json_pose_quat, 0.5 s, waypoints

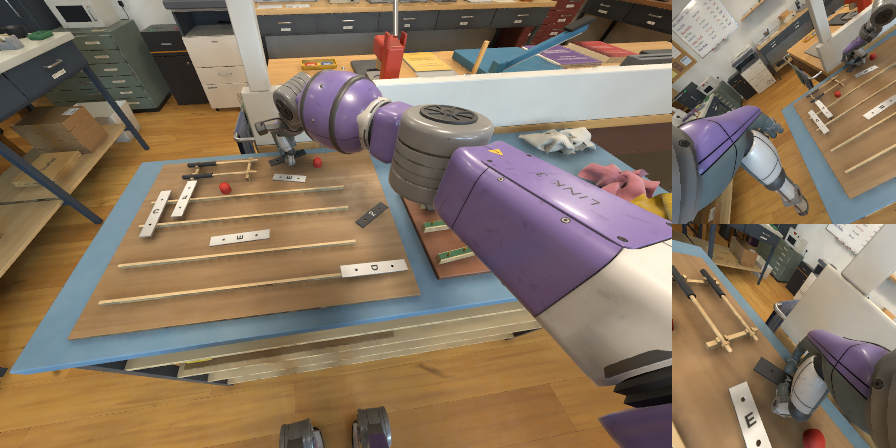R 714 52 29, 0 0 -100, 92 38 0, 10, tips 18 29 107, 18 64 108, 7 44 63, -10 43 56. L 353 444 262, 0 0 -100, -100 0 0, 96, tips 15 12 123, 21 -106 124, 4 -106 125, -13 -107 122. Base. Head -8 52. Camera 171 -11 411, 61 -9 -79, -14 -99 0
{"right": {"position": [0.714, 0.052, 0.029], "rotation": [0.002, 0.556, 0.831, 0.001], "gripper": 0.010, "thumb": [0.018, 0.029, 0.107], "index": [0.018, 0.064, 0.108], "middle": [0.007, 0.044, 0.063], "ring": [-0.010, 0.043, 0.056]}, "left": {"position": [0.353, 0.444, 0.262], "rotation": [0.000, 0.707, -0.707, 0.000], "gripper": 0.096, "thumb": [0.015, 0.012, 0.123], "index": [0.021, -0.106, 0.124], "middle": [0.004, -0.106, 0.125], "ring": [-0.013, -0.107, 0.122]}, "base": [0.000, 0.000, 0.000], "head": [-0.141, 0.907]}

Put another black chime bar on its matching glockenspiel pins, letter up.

{"right": {"position": [0.714, 0.052, 0.049], "gripper": 0.000, "thumb": [0.018, 0.036, 0.103], "index": [0.019, 0.056, 0.105]}}
